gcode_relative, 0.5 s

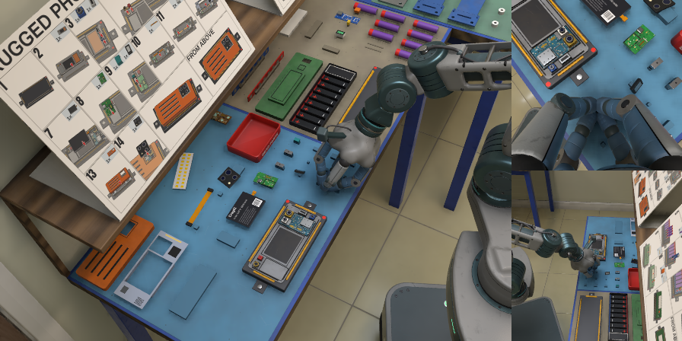R 431 -164 29, 45 22 -86, -24 -90 -35, 5, tips 0 -10 158, 9 0 159, 0 13 158, -12 0 158. Base. Camera 434 551 1061, 12 -58 -81, -99 -10 -8

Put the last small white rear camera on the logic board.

G91 G1 X-41.9 Y-20.6 Z28.0 A0.0 B0.0 C0.0 S0.0
